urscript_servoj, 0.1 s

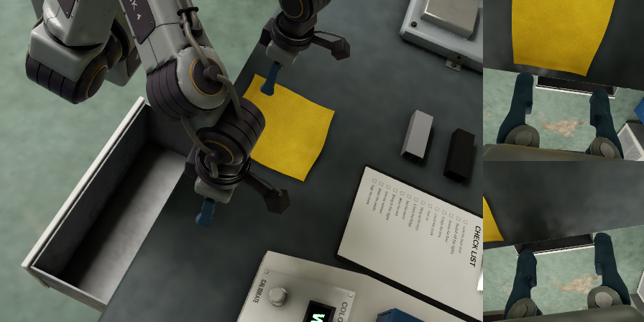R joints 169 -16 -34 119 -35 -55 -7, 318 -292 711, 0 0 -100, 9 -100 0, 68. L joints 149 -4 61 97 45 -54 13, 317 -18 692, 0 0 -100, -10 -100 0, 67. Torso joints 452. Base. Camera 374 -550 1303, -6 48 -87, 91 39 15
servoj([2.9451, -0.2708, -0.5852, 2.0728, -0.6042, -0.9614, -0.1277]) # right
rq_move(15) # right
servoj([2.6047, -0.0757, 1.0604, 1.6958, 0.7891, -0.9488, 0.2233]) # left
rq_move(19) # left
set_torso([0.452])
set_base([0.000, 0.000, 0.0000])

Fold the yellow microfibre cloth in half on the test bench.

servoj([2.9149, -0.3028, -0.5135, 2.0627, -0.6398, -0.9194, -0.1988]) # right
rq_move(25) # right
servoj([2.6035, -0.0707, 0.9863, 1.7047, 0.7257, -0.9359, 0.0284]) # left
rq_move(28) # left
